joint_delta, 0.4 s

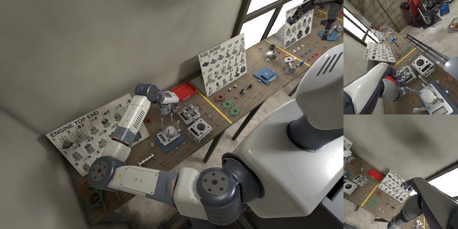R joints 51 121 4 122 126 -89 29, 275 -358 622, 0 0 -100, 100 0 0, 96, tips 15 -12 123, 21 106 124, 4 106 125, -13 107 122, -28 104 102. L joints 62 41 -66 104 93 -69 -37, 478 74 243, 0 0 -100, 5 100 0, 3, tips 15 -36 124, 23 -53 125, 7 -57 126, -10 -42 57, -22 -42 52. Torso joints 829. Base. Camera 87 344 950, 44 -31 -84, -58 -82 0

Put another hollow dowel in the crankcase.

L496502499501498503498497t499493498i500501500m499506497r500500500l500500500 B500500500
